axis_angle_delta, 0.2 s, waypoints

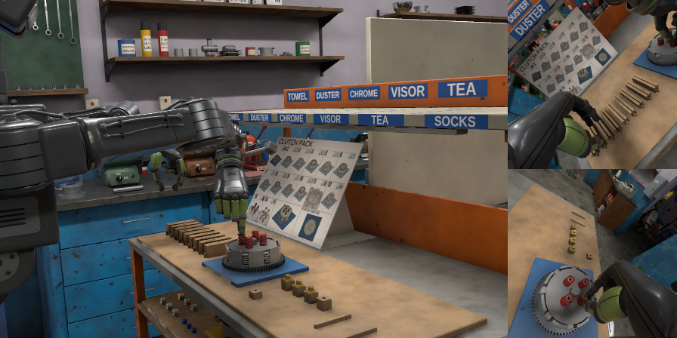R 499 -31 108, 1 -1 -100, -43 -90 0, 0, tips 15 36 124, 16 56 125, 7 45 62, -10 43 56, -22 42 51. L 448 283 172, -2 -1 -100, -97 25 2, 21, tips 15 -29 125, 24 -65 126, 6 -64 125, -10 -41 66, -21 -39 59. Base. Camera -30 -1052 398, 48 87 -14, 87 -49 -5

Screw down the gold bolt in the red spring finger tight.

right position: 0.0 0.0 -0.1; rotation: 0.27 0.13 0.95 1.6; thumb: 0.5 1.4 -0.5; index: 0.2 -1.1 -0.4; middle: 0.0 -0.1 0.1; ring: 0.0 0.0 0.0; little: 0.0 0.0 0.0
left position: 0.0 0.0 0.0; thumb: 0.0 0.0 0.0; index: 0.0 0.1 0.0; middle: 0.0 0.0 0.0; ring: 0.0 0.0 0.0; little: 0.0 0.0 0.0
base: 0.0 0.0 0.0
